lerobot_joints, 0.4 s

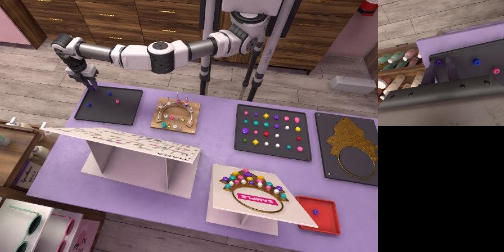R joints 45 99 98 51 78 90 81, 467 -638 25, 0 0 -100, -5 100 0, 26. Torso joints 596. Base. Camera 975 -77 714, -48 -10 -87, -19 98 -1
{"j1.pos": 45.1, "j2.pos": 98.5, "j3.pos": 97.8, "j4.pos": 50.9, "j5.pos": 78.4, "j6.pos": 89.6, "j7.pos": 81.5, "grip.pos": 23, "t1.pos": 596.1, "forward.pos": 0.0, "left.pos": 0.0, "turn_left.pos": 0.0}

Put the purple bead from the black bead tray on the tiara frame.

{"j1.pos": 45.0, "j2.pos": 98.1, "j3.pos": 98.0, "j4.pos": 51.3, "j5.pos": 78.6, "j6.pos": 89.1, "j7.pos": 81.4, "grip.pos": 8, "t1.pos": 596.1, "forward.pos": 0.0, "left.pos": 0.0, "turn_left.pos": 0.0}
